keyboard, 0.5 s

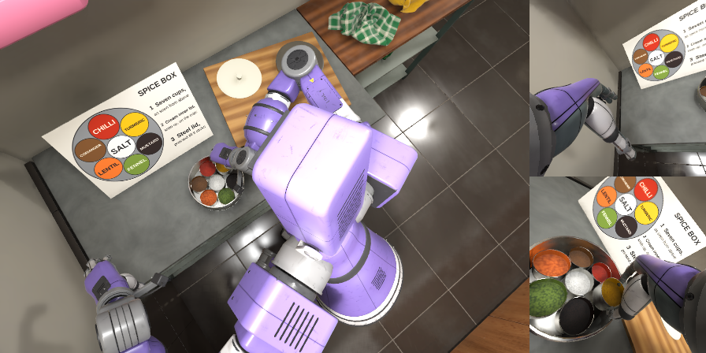R -80 975 303, 7 99 14, -90 0 45, 31, tips 14 16 124, 15 79 125, 6 45 63, -10 43 56. L -278 735 -42, 0 100 0, 84 0 -54, 96, tips 15 12 123, 21 -106 124, 4 -106 125, -13 -107 122. Base. Camera 1060, 5 97 25, 100 -5 0

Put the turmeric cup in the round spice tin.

R> f12 x15
